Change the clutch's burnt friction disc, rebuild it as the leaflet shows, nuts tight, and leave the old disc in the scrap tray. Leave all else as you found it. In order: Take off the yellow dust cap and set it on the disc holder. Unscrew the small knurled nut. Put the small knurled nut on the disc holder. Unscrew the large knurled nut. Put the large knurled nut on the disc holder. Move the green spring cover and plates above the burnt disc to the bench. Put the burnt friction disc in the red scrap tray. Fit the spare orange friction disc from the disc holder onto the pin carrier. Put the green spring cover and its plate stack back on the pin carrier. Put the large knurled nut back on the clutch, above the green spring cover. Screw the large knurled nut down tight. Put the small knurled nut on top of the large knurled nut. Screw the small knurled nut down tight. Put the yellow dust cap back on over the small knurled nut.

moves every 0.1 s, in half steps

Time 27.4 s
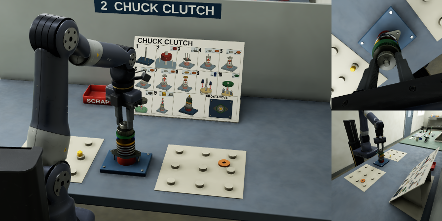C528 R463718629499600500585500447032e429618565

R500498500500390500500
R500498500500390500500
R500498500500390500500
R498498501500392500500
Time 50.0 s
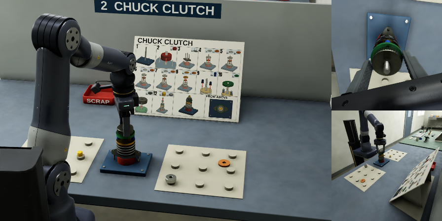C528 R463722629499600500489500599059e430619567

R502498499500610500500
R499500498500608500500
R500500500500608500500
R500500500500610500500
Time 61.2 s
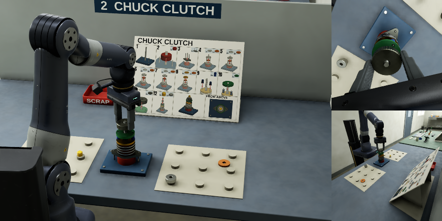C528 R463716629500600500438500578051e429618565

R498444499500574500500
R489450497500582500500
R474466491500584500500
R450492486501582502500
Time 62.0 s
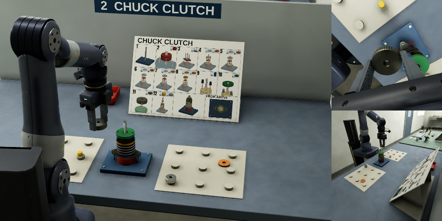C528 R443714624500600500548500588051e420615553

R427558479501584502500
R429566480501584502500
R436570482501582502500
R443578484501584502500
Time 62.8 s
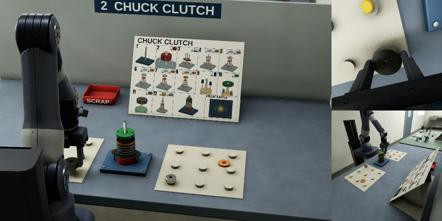C528 R420747617500600499597500475051e418618569

R498530499501546502500
R500516500501526502500
R502508499500508500510
hold
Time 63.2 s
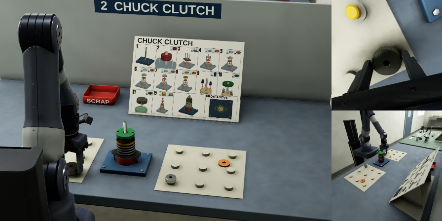C528 R420750617499600500591500459060e419620573

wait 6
R502500499
hold
hold
hold
R500492500
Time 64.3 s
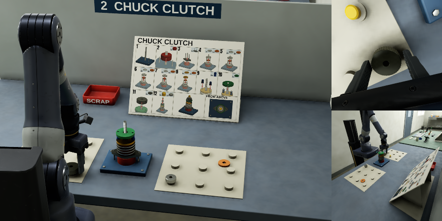C528 R420750617499600500591500460061e419620574

R500484500
R502476499
R502468499
R506450500500498500500
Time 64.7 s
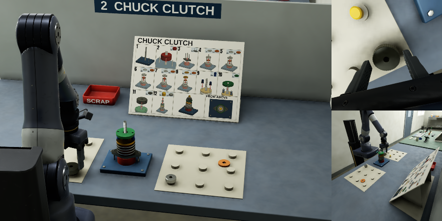C528 R421746617499600500591500460061e418618569

R515430502500496500513
R530420508500494500500
R541418512500490500500
R555422515500490500500
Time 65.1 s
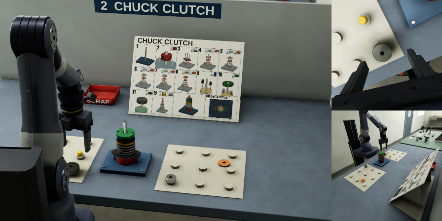C528 R425731618499600500593501463074e419615555

R564426516500490500500
R570434518499490498500
R575440519499490498500
R582448521498490499500
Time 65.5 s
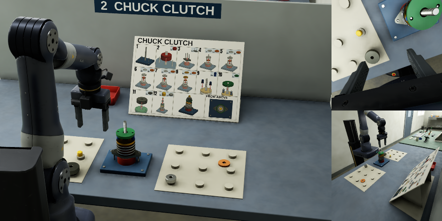C528 R441714623499600500596501472074e420615552

R584458522499490498500
R584472522500490500500
R577488520500490500500
R559512515499492498500
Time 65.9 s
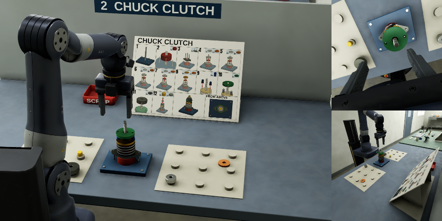C528 R459707628498600500598502479074e425616559

R535534510499494498500
R514556504
R504574501
R499576498
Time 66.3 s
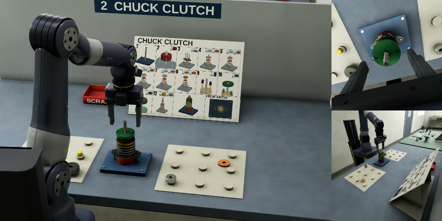C528 R464719630499600499598501482074e429618566

R499572498
R499556498
R500542500
R500528500
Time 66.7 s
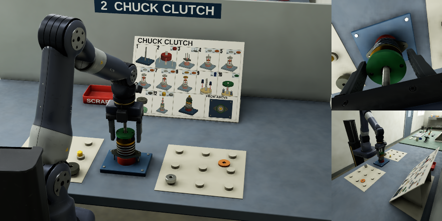C528 R464732629499600500598501482074e433621572

R499516498
R499506498
hold
R500500500500500500473
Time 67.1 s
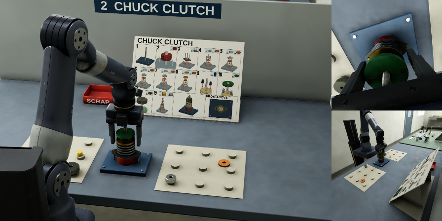C528 R463734629499600500598501482074e433621573

hold
hold
hold
hold
hold
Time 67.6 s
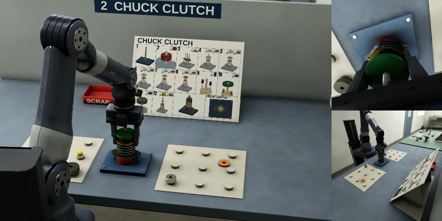C528 R463734629499600499598501482059e433621573

R499490498500500500490
R499480498
R500468500
R502458499
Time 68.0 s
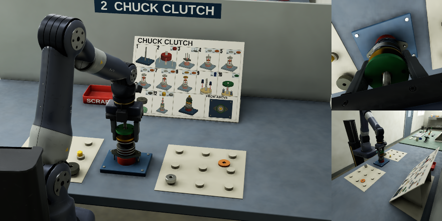C528 R463730630499600499598501482059e432620571

R501442498
R499430498
R500426500
R502428499
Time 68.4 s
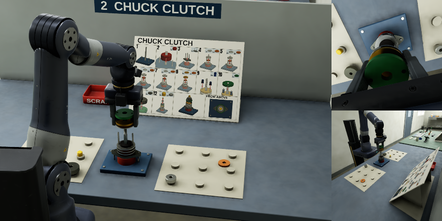C528 R463717629499600500598501482059e429618565

R510440497
R522456495
R540480494
R556500493
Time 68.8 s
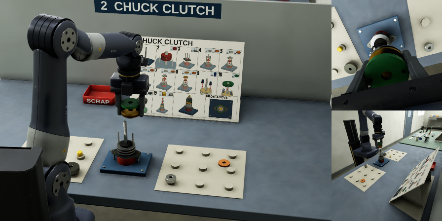C528 R470708629499600500598501482059e429617562

R564516491
R562526491
R558536491
R556540491
